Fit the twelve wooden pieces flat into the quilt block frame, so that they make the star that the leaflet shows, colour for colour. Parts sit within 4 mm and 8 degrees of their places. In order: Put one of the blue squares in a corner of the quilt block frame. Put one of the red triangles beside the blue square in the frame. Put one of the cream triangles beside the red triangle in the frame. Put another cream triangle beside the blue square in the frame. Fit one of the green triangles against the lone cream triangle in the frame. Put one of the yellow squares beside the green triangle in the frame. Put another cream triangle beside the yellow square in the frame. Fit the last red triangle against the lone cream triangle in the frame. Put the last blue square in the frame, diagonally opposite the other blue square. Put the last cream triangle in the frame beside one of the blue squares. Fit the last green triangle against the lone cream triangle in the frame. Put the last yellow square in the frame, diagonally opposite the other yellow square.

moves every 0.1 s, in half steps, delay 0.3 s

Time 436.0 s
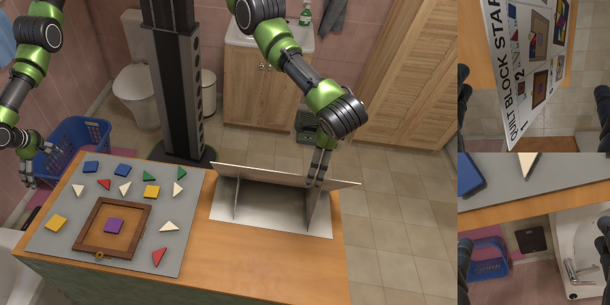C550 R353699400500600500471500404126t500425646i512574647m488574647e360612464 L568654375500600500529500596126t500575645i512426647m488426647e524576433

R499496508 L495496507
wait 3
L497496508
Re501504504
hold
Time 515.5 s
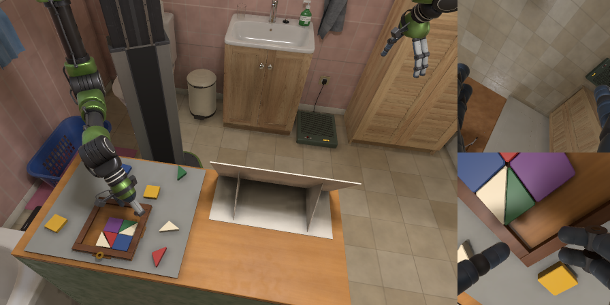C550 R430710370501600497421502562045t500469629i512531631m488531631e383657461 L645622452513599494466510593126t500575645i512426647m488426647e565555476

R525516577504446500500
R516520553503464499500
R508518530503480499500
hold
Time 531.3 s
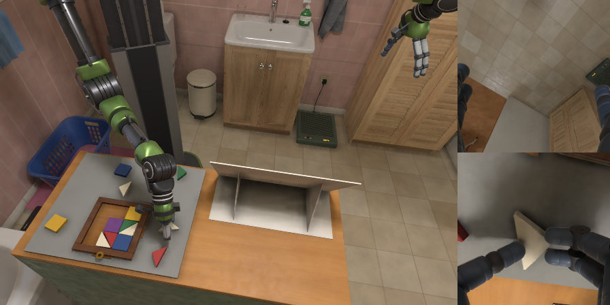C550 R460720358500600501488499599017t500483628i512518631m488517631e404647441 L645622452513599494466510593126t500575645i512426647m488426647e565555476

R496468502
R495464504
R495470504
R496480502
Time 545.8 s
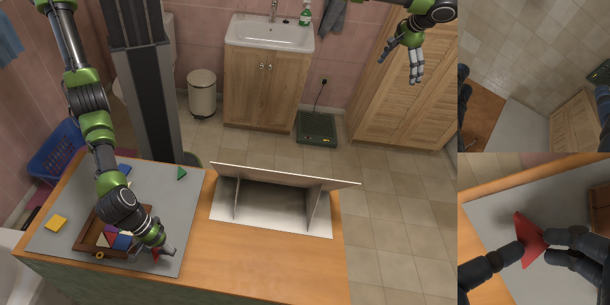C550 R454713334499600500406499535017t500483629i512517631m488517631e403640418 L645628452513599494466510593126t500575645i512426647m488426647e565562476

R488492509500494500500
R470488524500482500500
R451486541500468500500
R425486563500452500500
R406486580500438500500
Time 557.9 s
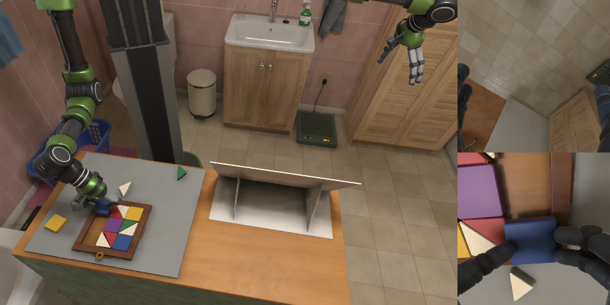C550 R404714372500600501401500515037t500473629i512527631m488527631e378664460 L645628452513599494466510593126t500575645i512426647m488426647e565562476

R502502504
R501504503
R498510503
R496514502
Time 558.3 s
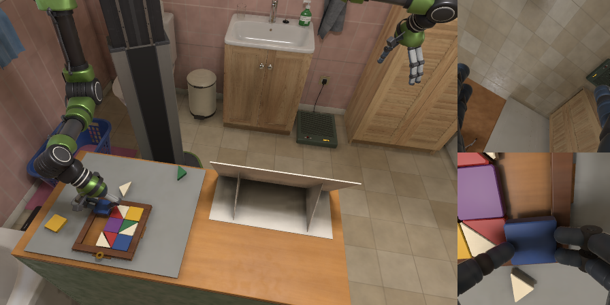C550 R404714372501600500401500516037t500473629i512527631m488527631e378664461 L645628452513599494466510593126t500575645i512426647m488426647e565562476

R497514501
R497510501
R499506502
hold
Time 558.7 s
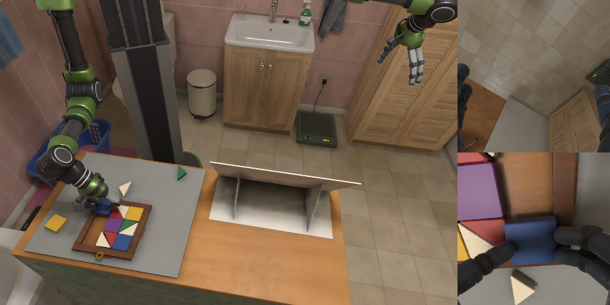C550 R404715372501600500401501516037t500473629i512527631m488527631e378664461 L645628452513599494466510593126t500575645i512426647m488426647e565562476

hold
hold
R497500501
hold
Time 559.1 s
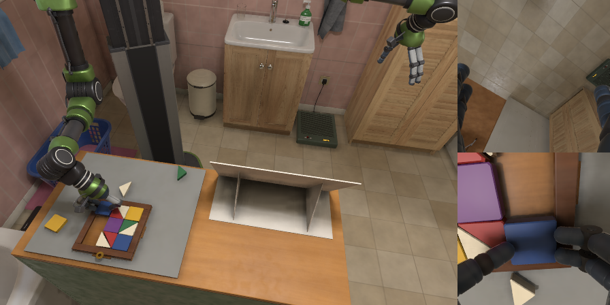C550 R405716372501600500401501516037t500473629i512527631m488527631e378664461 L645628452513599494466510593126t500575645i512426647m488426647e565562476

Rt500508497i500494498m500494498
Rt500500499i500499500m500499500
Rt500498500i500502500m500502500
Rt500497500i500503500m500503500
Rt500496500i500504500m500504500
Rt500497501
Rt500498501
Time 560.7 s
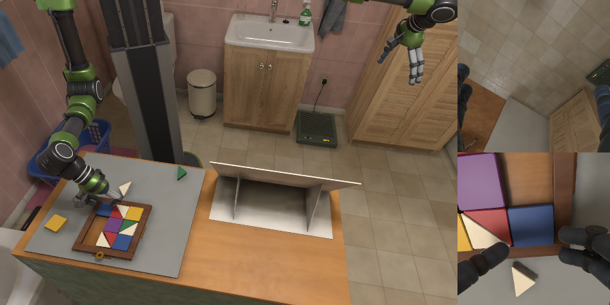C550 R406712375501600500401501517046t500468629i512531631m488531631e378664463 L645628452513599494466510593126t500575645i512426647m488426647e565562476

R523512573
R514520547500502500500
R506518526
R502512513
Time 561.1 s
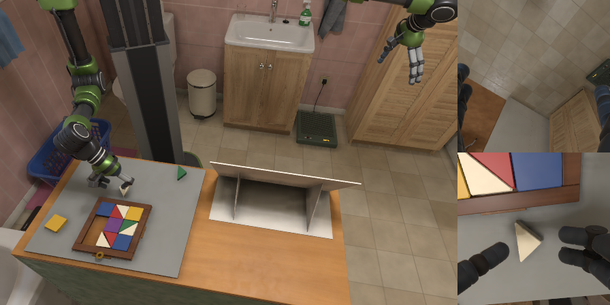C550 R412710391499600500402499519046t500468629i512531631m488531631e377665477 L645628453513599494466510593126t500575645i512426647m488426647e565562476

R499506506
hold
hold
hold
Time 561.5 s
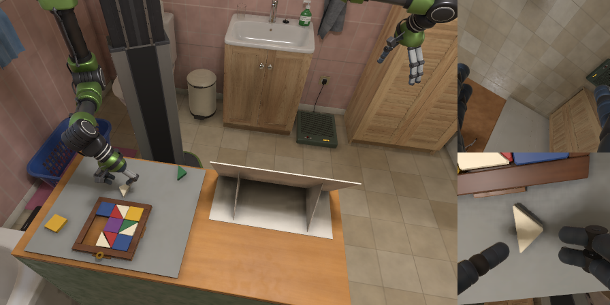C550 R413713395499600500402499520046t500468629i512531631m488531631e375665482 L645628452513599494466510593126t500575645i512426647m488426647e565562476

R502510497500502500500t500504500i500496500m500496500
R506522494t500505500i500495500m500495500
R507532495i500495500m500495500
R504534498i500498499m500498499
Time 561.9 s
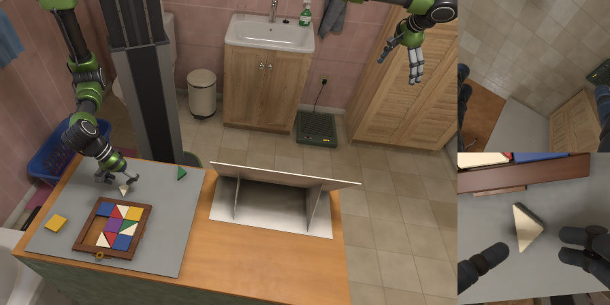C550 R413713396499600500402499520046t500468629i512531631m488531631e375665482 L645628452513599494466510593126t500575645i512426647m488426647e565562476

R502530501t500506498i500495498m500496498
R499524502t500502500i500498500m500498500
R499516502t500500501i500500501m500500501
Rt500498501m500501501
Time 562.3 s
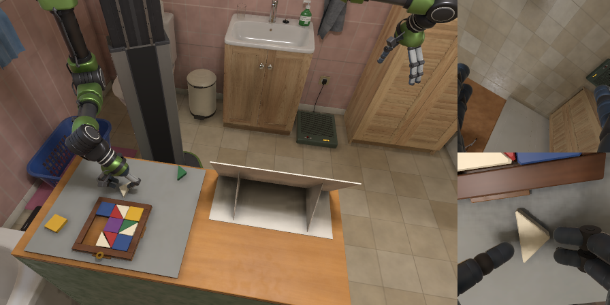C550 R415718395499600500402499521036t500473629i512526630m488526630e375665482 L645628452513599494466510593126t500575645i512426647m488426647e565562476

R497504501
hold
hold
hold
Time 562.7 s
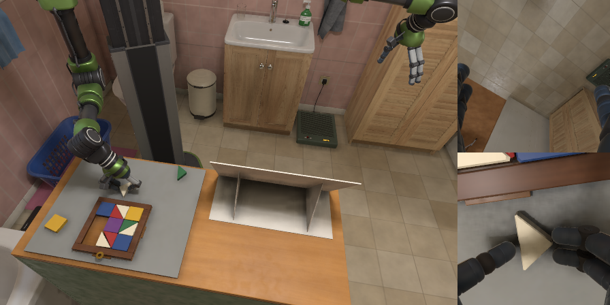C550 R415720395499600500402499521034t500474629i512525631m488525631e375665482 L645628452513599494466510593126t500575645i512426647m488426647e565562476

Rt500504500i500495500m500496500
Rt500505500m500495500
Ri500495500m500495500
Rt500505500i500495500m500495500
Rt500505500i500495500m500495500
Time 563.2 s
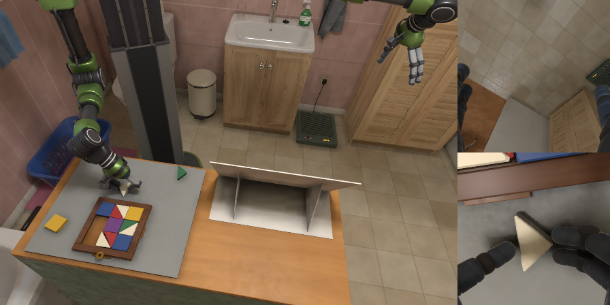C550 R415721395499600500402499521032t500475629i512524631m488524631e375665482 L645628452513599494466510593126t500575645i512426647m488426647e565562476

Rt500505500i500495500m500495500
Rt500502500i500495500m500495500
Rt500504498i500496498m500497498
Rt500509494i500493495m500493496
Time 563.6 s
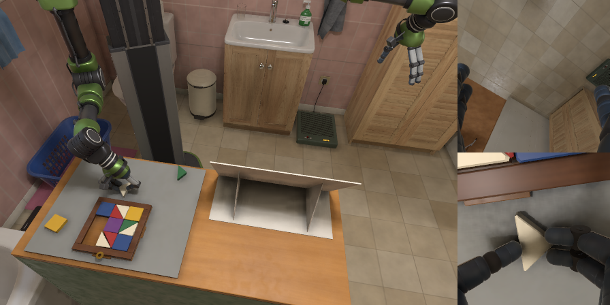C550 R415721395499600500402499521020t500481629i512518631m488519631e375665482 L645628452513599494466510593126t500575645i512426647m488426647e565562476

Rt500513491i500490493m500490494
Rt500511493i500491494m500491495
R499498502t500512493i500489495m500489495
hold
R497496501
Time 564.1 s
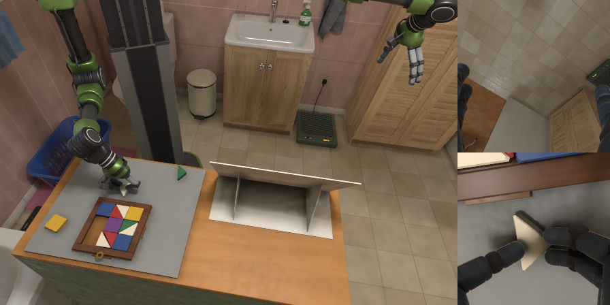C550 R415721395499600500402499521017t500483628i512517631m488517631e375665482 L645628452513599494466510593126t500575645i512426647m488426647e565562476

R497496501
R497496501
R497496501
R497496501
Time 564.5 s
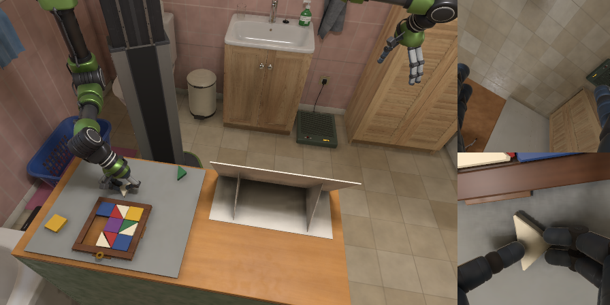C550 R415720395499600500402499521017t500483628i512517631m488517631e375665482 L645628452513599494466510593126t500575645i512426647m488426647e565562476

R497494501
R497492501
R500488500
R499480502
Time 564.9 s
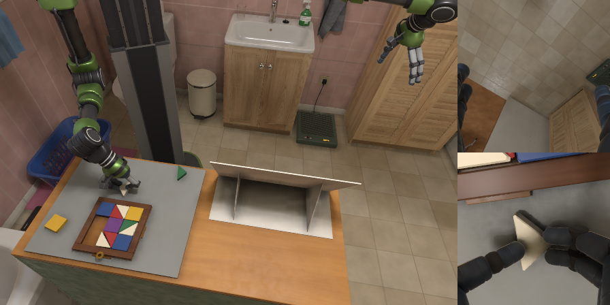C550 R415720395499600500402499521017t500483628i512517631m488517631e375665482 L645628452513599494466510593126t500575645i512426647m488426647e565562476

R499474502
R497468501501502498500
R497468501
R497476501
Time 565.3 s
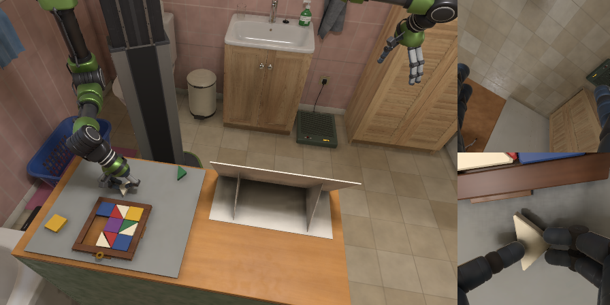C550 R415718395499600500402499521017t500483628i512517631m488517631e375665482 L645628452513599494466510593126t500575645i512426647m488426647e565562476

R497486501500500500500
hold
R497498501
hold
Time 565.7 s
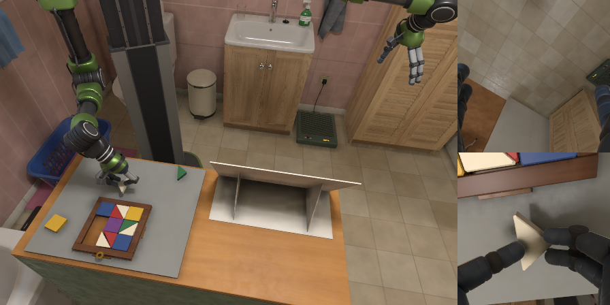C550 R415713395499600500402499522017t500483628i512517631m488517631e375665481 L645628452513599494466510593126t500575645i512426647m488426647e565562476

hold
R493494489500508500500
R485486473500518500500
R471482442499538497500
R457482413499558497500
R444488388498576496500
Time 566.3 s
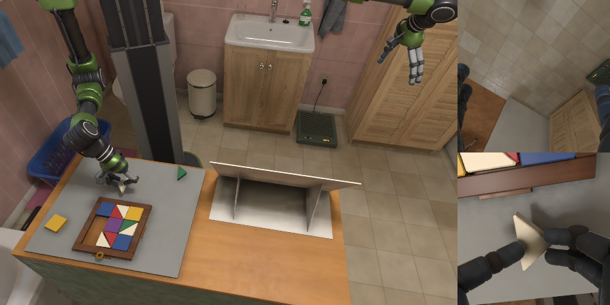C550 R415713394499600500402499522017t500483628i512517631m488517631e375665481 L645628452513599494466510593126t500575645i512426647m488426647e565562476

R440494376497584498500
R445504383497578498500
R453512400497568498500
R464518429496548500500
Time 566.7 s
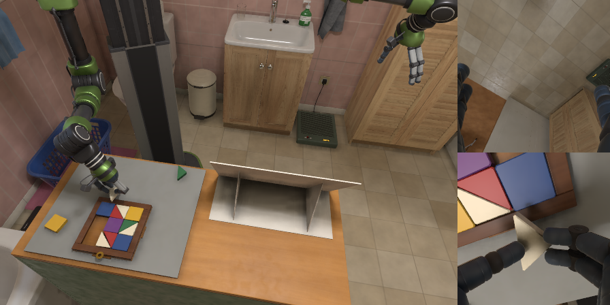C550 R410710382500600500412500547017t500483628i512517631m488517631e377665475 L645628452513599494466510593126t500575645i512426647m488426647e565562476

R474520457496532500500
R484514479
hold
hold
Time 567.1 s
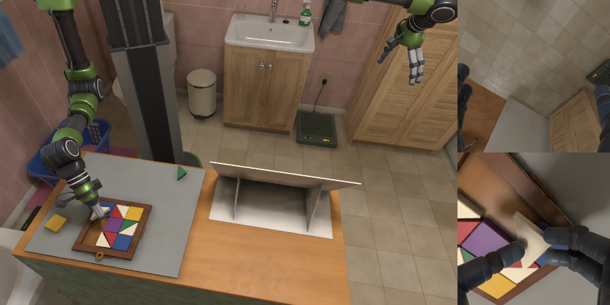C550 R402712365501600499437501577017t500483628i512517631m488517631e378664465 L645628452513599494466510593126t500575645i512426647m488426647e565562476

hold
hold
R500502500
R502504497497500501500
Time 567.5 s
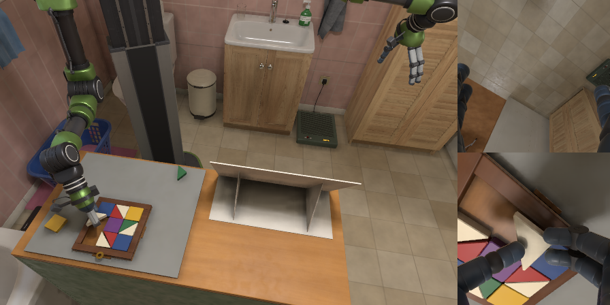C550 R400714362501600498442502582017t500483628i512517631m488517631e378664464 L645628453513599494466510593126t500575645i512426647m488426647e565562476

R502504497
R501506498
R500508500
R499510502
R499510502
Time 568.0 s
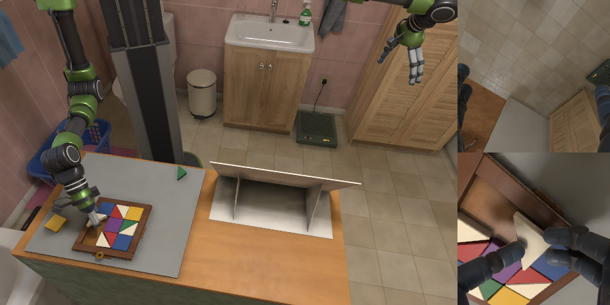C550 R401714362501600497442503582017t500483628i512517631m488517631e378664464 L645628452513599494466510593126t500575645i512426647m488426647e565562476

R498508503
R496504507
R495502509
R495500509
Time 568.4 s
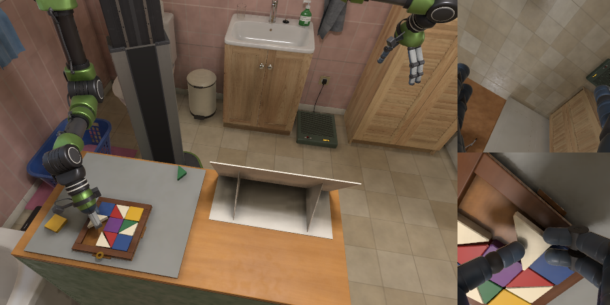C550 R401716362501600497442503582017t500483628i512517631m488517631e378664464 L645628452513599494466510593126t500575645i512426647m488426647e565562476

hold
hold
hold
Rt500509496i500491496m500491496
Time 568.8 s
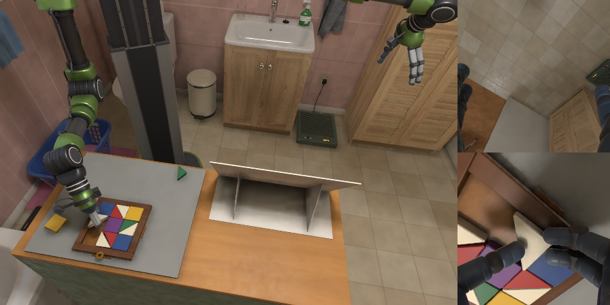C550 R401717363501600497442503582017t500483628i512517631m488517631e378664465 L645628452513599494466510593126t500575645i512426647m488426647e565562476

Rt500503499i500497499m500497499
Rt500499500i500501500m500501500
Rt500498499i500503500m500503500
Rt500496500i500504500m500504500
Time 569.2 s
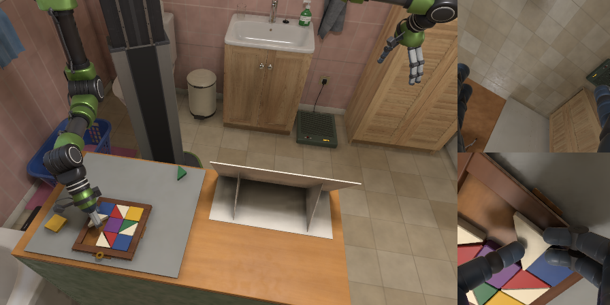C550 R401717363501600497442503582017t500483628i512517631m488517631e378665465 L645628452513599494466510593126t500575645i512426647m488426647e565562476

Rt500493500i500508500m500508500
Rt500491501i500509500m500509500
Rt500492501
hold
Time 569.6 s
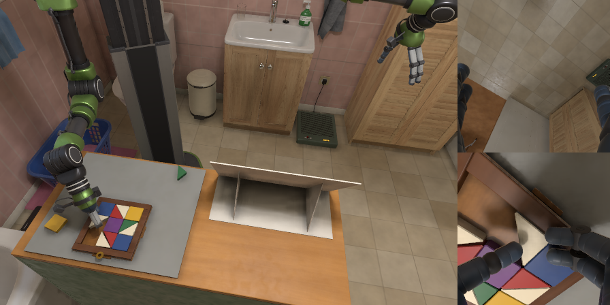C550 R401717363501600497442503582021t500481628i512519631m488519631e378665465 L645628452513599494466510593126t500575645i512426647m488426647e565562476

hold
R497496501
R497484501
R504472505501498498500
R530466524501486498500
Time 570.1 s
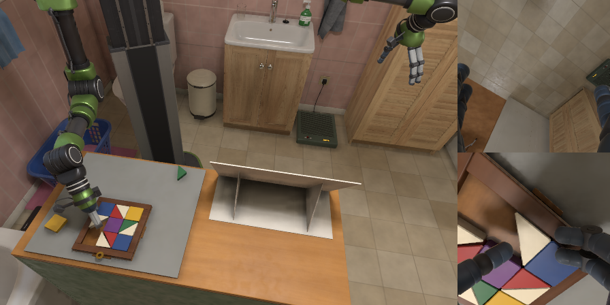C550 R401717363501600497442503582039t500472629i512527631m488528631e378665465 L645628452513599494466510593126t500575645i512426647m488426647e565562476

R562468549503472499500
R589474574502456501500
R606480588503448502500
R616486596503444502500
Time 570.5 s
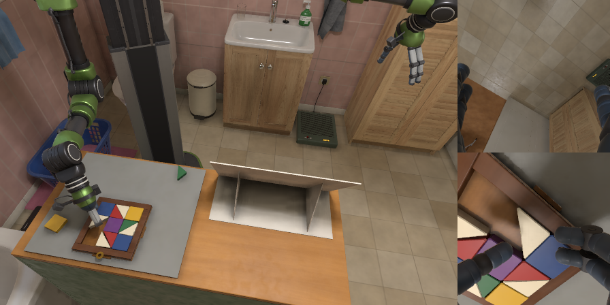C550 R402713364501600497441503581039t500471629i512528631m488528631e378665465 L645628452513599494466510593126t500575645i512426647m488426647e565562476

R619490598503442502500
R621496599502442501500
R621498599502442501500
R621502599503442499500
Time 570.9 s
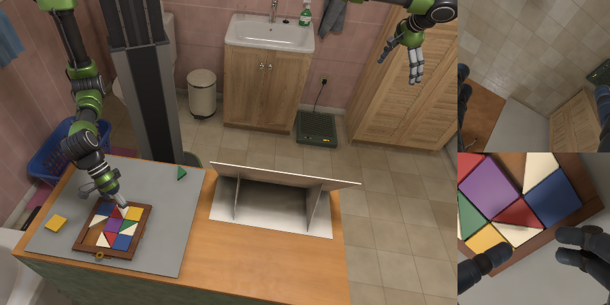C550 R418710376500600498422501563039t500471629i512528631m488528631e378665470 L645628453513599494466510593126t500575645i512426647m488426647e565562476

R620506601504442500500
R618510600503444502500
R615512598503446502500
R603514586502452501500
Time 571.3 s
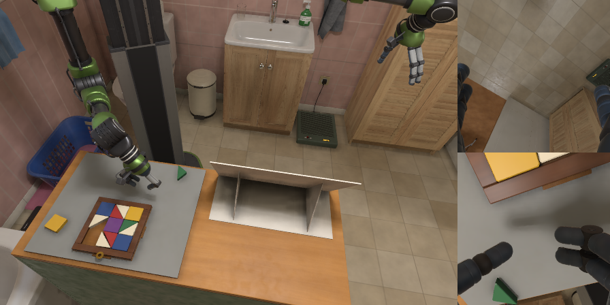C550 R437709392499600499406500535039t500471629i512528631m488528631e379665473 L645628452513599494466510593126t500575645i512426647m488426647e565562476

R586516572503458499500
R560516553501470498500
R538514533501480498500
R520510518
